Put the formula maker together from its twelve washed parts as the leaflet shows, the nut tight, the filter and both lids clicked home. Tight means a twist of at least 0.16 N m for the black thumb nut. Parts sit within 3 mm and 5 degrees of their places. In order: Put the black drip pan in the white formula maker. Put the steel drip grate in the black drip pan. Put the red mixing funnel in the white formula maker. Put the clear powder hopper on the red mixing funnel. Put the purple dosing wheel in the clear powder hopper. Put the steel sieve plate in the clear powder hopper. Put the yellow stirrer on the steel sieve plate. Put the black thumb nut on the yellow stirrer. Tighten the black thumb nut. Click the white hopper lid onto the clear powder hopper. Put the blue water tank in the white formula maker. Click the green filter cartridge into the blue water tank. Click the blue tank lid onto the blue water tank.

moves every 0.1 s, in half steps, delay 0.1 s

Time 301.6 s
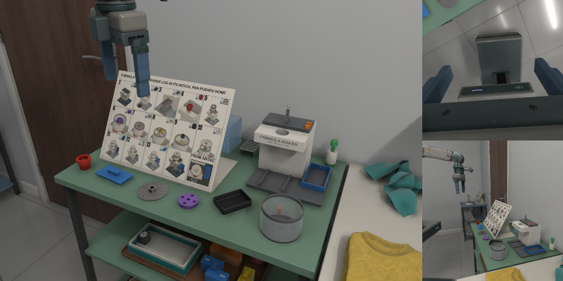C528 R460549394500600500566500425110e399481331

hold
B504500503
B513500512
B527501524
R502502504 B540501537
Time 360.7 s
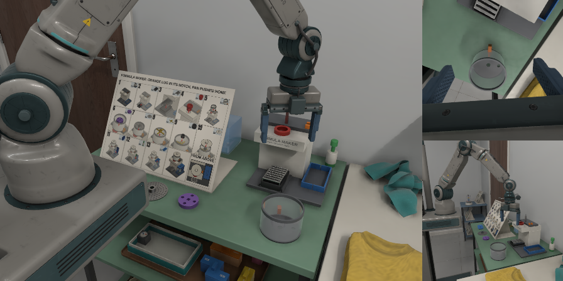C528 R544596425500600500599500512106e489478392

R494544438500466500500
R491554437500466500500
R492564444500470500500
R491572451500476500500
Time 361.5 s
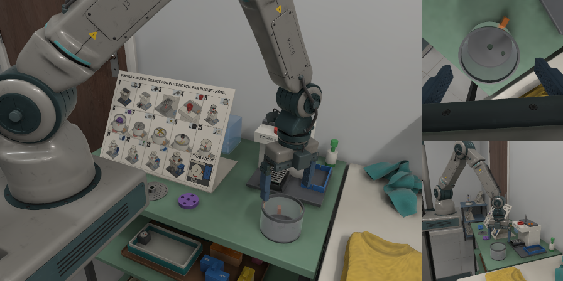C528 R542620405499600501589500546110e500488384

R500518496
hold
hold
hold
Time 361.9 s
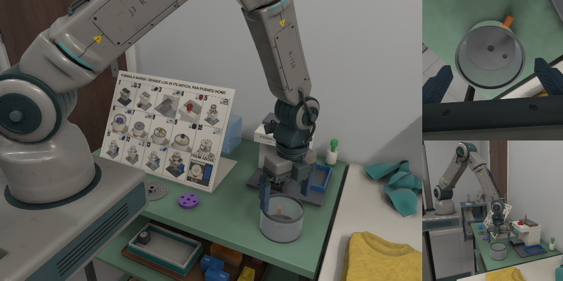C528 R542624405500600500588500547110e501490384

R496504502
R495510503
R494518501499500503500
R496522500
R497526499
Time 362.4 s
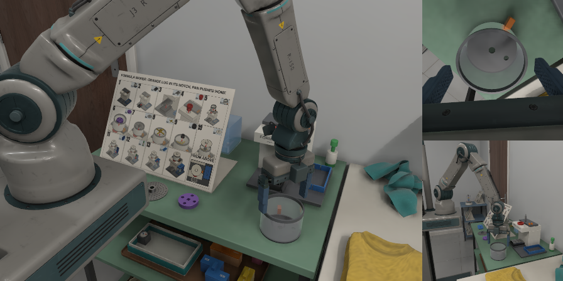C528 R541625405500600500588500547110e502491385

R500524500
R501520502
R500518500
R499514498
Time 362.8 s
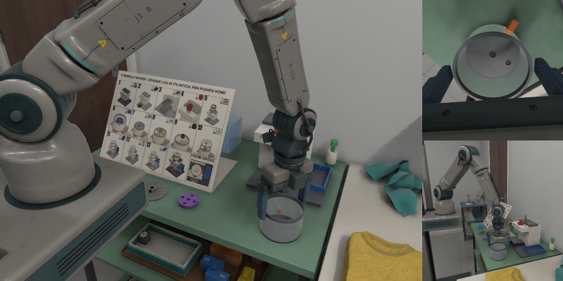C528 R541631405499600500588501547110e505495386

R500508500
R500504500
hold
hold
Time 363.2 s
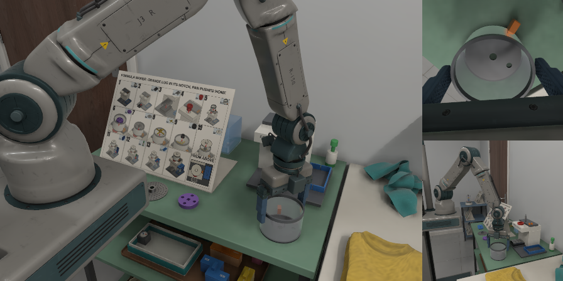C528 R541632405499600500588501547110e505496386

R500500500500500500495
hold
R500500500500500500495
hold
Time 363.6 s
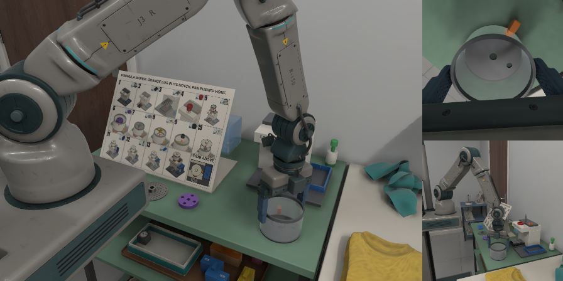C528 R541633405499600500588501547100e505496386

R500500500500500500495
hold
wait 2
R499482503500506500500
R499460503499512498500
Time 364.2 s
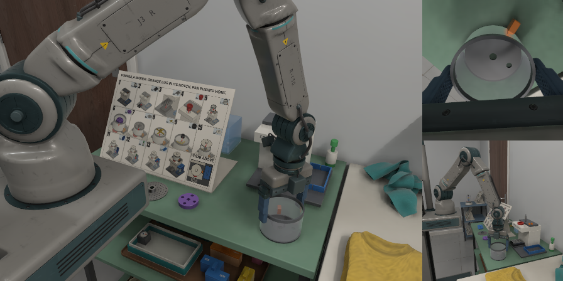C528 R541633405499600500588501547100e505496386

R500432504499520498500
R499418507500526500500
R503414510500532500500
R504418512500534500500
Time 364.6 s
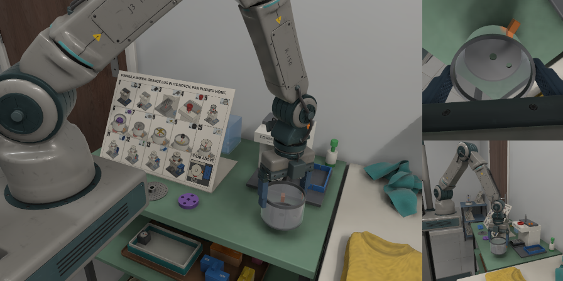C528 R541621406500600500594500535100e499487386

R504424513500536500500
R504428516500536500500
R504434518500536500500
R505438522500534500500
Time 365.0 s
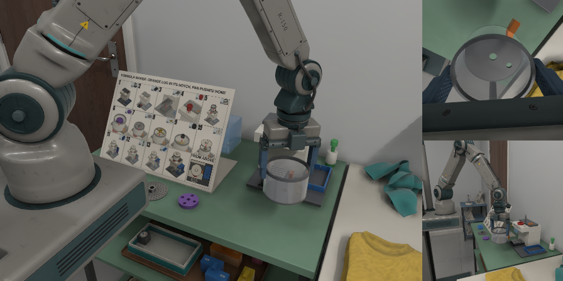C528 R541605409500600500599500511100e490478387

R505442524500534500500
R505446524500534500500
R505448524500536500500
R505452524500536500500
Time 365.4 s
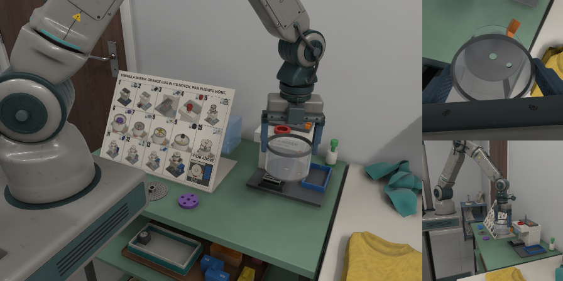C528 R542591414500600500599500483100e482472391

R506456526500536500500
R505462527500534500500
R506464530500534500500
R506466530500534500500
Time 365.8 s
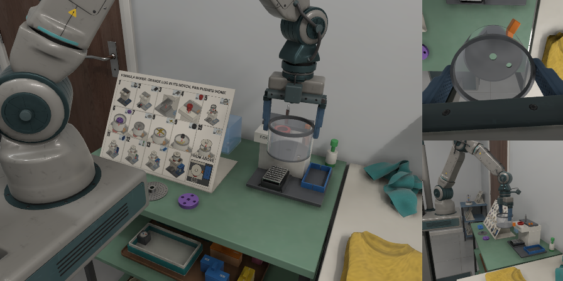C528 R544583419500600500591500459100e478471394

R505468533500536500500
R505468533500536500500
R506470535500534500500
R506472539500534500500
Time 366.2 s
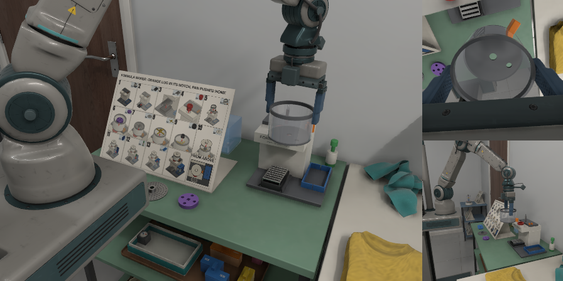C528 R545577425500600500579500439100e477470397

R506476544500536500500
R508478547500536500500
R509480549500534500500
R508482552500534500500
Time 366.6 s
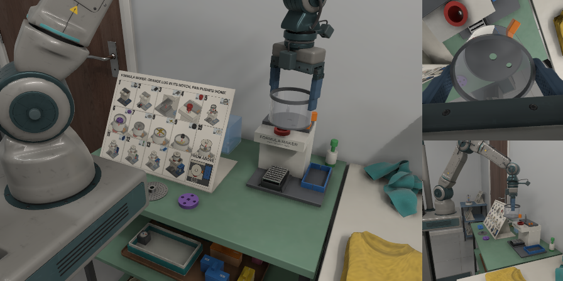C528 R546572434500600500562500421100e476471402

R510488555500534500500
R510494560500536500500
R512502568502536499500
R511510575502534499500
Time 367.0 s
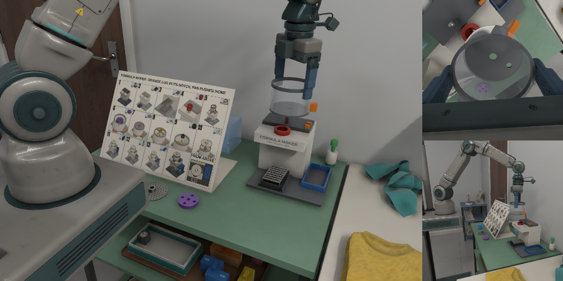C528 R548569445499600500540500409100e477475409

R512516572500528500500
R512516563500524500500
R511514548500518500500
R508510534502514499500
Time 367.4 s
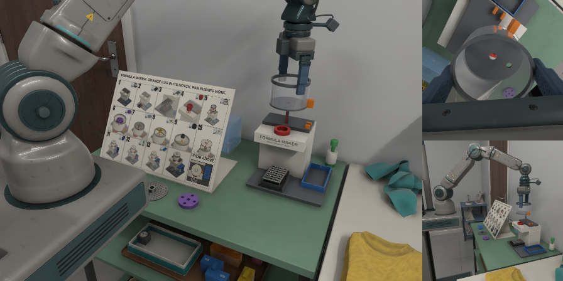C528 R551572460499600500520500402100e480482418

R504506518
hold
hold
hold
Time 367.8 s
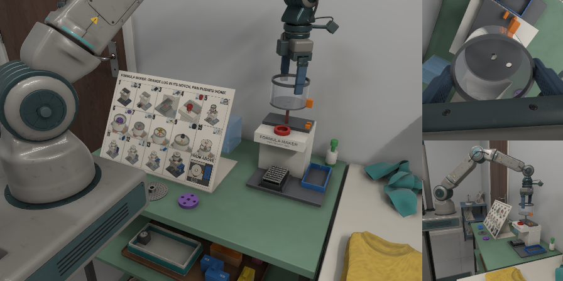C528 R552573464500600500514500401100e482485421

hold
hold
R501500502
R503502501
R504502500
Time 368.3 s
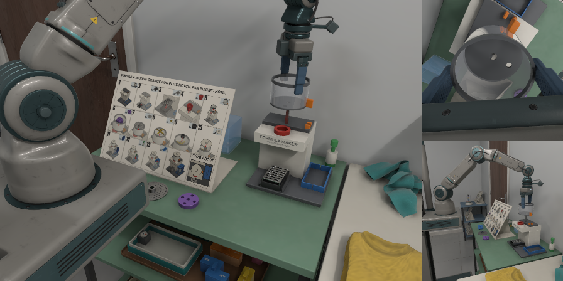C528 R552573464500600501514501401100e482485421

R504502500
R503504501
R503506501
R500506500
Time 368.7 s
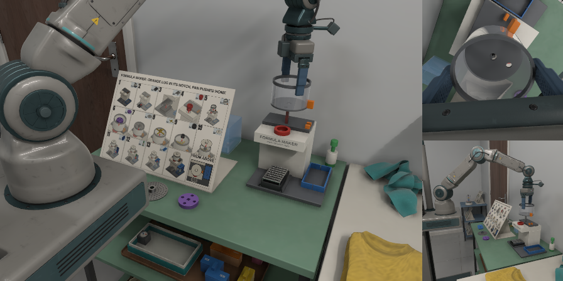C528 R553575465500600500514501401100e483486421

R500506500
R500506500
R500506500
R500506500
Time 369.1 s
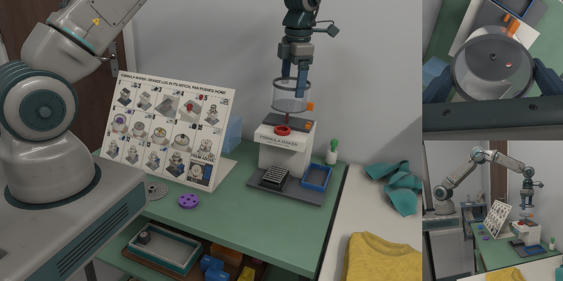C528 R553576465500600501514501401100e483486421

R500506500
R500504500
hold
hold
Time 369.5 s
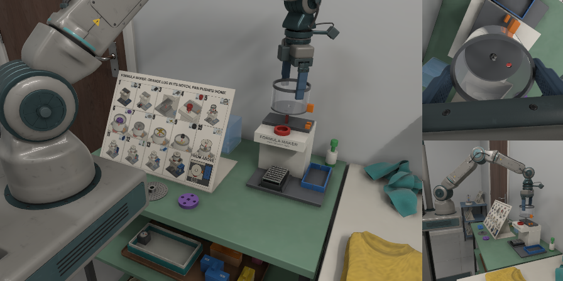C528 R553577465500600501514501401100e483487421

R497500499
hold
R497502499
hold
R497500499
R497500499
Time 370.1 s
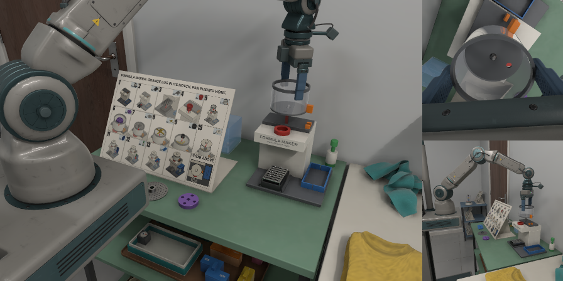C528 R553577464500600501514501401100e483486421

R499502498
R500504500
R500504500
R500504500
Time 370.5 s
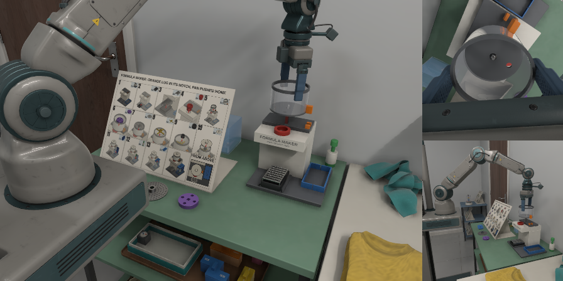C528 R552578464500600500514501401100e483486421

R500504500
hold
R500504500
R500504500
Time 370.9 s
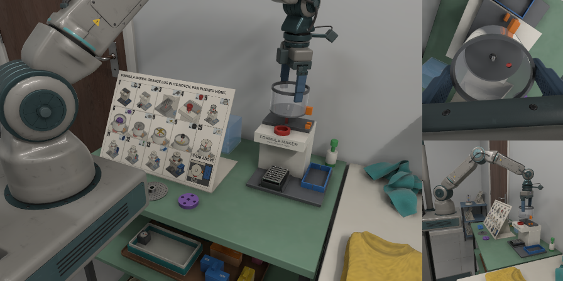C528 R552579464500600501514501401100e483487422

R500506500
R500506500
R500508500
R500508500
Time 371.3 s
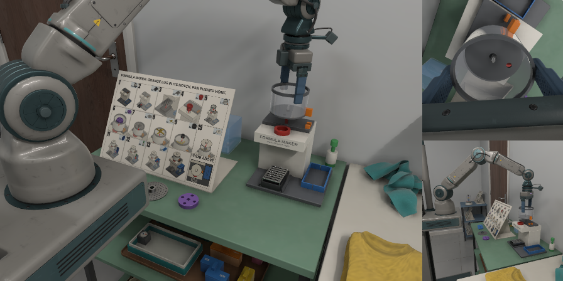C528 R553580464500600501514501401100e483487422

R500508500
R501508497
R501510497
R500510500
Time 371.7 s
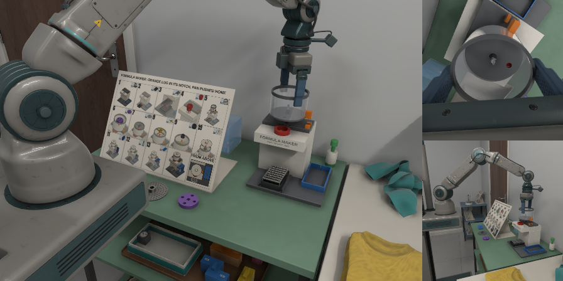C528 R553582464500600500514501401100e484488422

R500508500
R500504500
hold
hold
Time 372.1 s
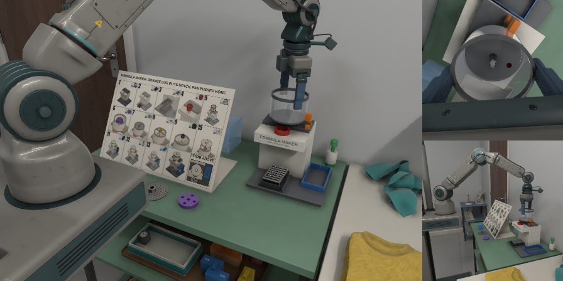C528 R553584464500600501514501401100e484488422

hold
R500500500
R500502500500502500500
hold
R498504501
R498504501
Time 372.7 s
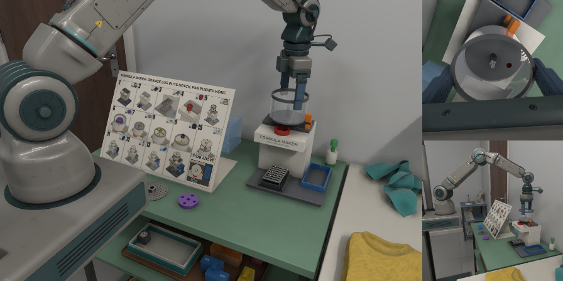C528 R553584464500600501513501401100e484489423

R498506501
R500506500
R500506500
R500506500
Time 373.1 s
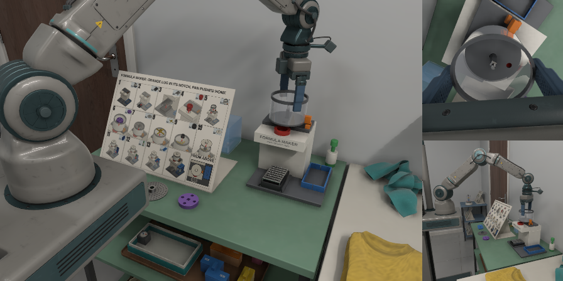C528 R553585464500600500513501401100e485489423

R500506500
R500506500
R500506500
R499506498
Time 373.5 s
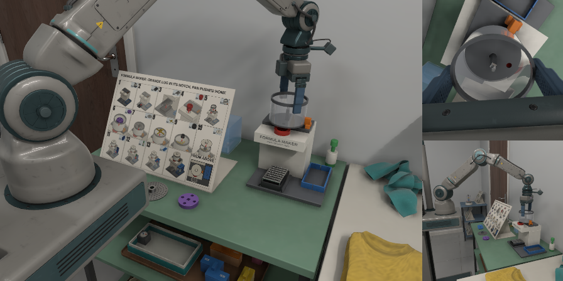C528 R553587464500600500513501401100e485490423

R499506498
R499504498
R500502500
R500500500
